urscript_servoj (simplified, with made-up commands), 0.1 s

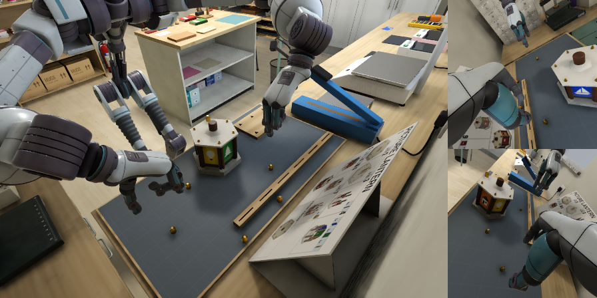R joints 89 52 -51 83 100 -80 -52, 784 -319 166, 0 0 -100, 25 97 0, 58, tips 21 2 153, 21 106 155, 8 55 93. L joints 122 33 -100 77 122 -54 -46, 839 47 188, 1 -3 -100, -19 98 -3, 16, tips 22 -32 154, 23 -83 155, 8 -54 93. Torso joints 429. Base. Camera 1161 -437 610, -57 49 -66, 70 71 -7
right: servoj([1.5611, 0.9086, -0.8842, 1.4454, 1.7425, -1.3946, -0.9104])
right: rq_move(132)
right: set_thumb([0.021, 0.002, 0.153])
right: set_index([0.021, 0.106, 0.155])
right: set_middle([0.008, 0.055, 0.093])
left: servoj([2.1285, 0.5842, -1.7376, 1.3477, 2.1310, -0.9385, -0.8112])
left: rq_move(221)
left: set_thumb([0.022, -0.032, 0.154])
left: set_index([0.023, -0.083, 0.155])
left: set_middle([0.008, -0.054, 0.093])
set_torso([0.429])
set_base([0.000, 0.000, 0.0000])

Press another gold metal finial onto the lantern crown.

right: servoj([1.5251, 0.9072, -0.8801, 1.4407, 1.7371, -1.3636, -0.9356])
right: rq_move(163)
right: set_thumb([0.021, 0.013, 0.153])
right: set_index([0.021, 0.095, 0.155])
left: rq_move(222)
left: set_index([0.022, -0.083, 0.155])
set_base([0.000, 0.000, -0.0001])
